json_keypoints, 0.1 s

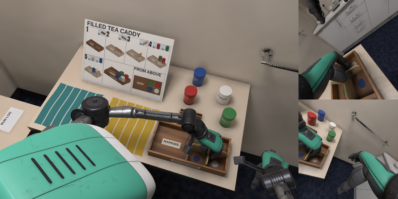R 429 -343 196, 0 0 -100, 100 0 0, 96, tips 15 -12 123, 21 106 124, 4 106 125, -13 107 122, -28 104 102. L 467 -174 54, -1 -2 -100, -24 97 -1, 1, tips 15 -37 124, 23 -53 125, 6 -53 125, -10 -43 57, -22 -41 52. Base. Camera -27 -194 1072, 49 29 -82, 51 -86 0
{"right": {"points": [428.9, -343.3, 315.9, 370.8, -343.2, 195.9, 486.8, -343.3, 195.8], "thumb": [14.9, -11.9, 123.1], "index": [21.1, 105.6, 124.2], "middle": [3.9, 106.2, 125.3], "ring": [-12.6, 106.7, 121.6], "little": [-28.2, 104.3, 102.2]}, "left": {"points": [468.3, -171.8, 173.8, 463.9, -163.3, 53.7, 469.2, -184.2, 54.0], "thumb": [15.0, -36.6, 124.4], "index": [23.1, -52.9, 125.2], "middle": [6.0, -53.2, 125.2], "ring": [-9.9, -42.6, 57.2], "little": [-21.6, -41.0, 52.3]}, "base": [0.0, 0.0, 0.000]}

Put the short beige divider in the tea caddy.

{"right": {"points": [428.9, -343.2, 315.9, 370.9, -343.1, 195.9, 486.9, -343.1, 195.8]}, "left": {"points": [468.3, -171.9, 169.4, 464.3, -164.2, 49.3, 469.2, -183.6, 49.6], "thumb": [16.0, -42.8, 122.0], "index": [22.3, -49.3, 123.9], "middle": [6.3, -50.5, 123.4], "ring": [-10.0, -41.9, 57.7], "little": [-21.3, -41.0, 52.3]}}
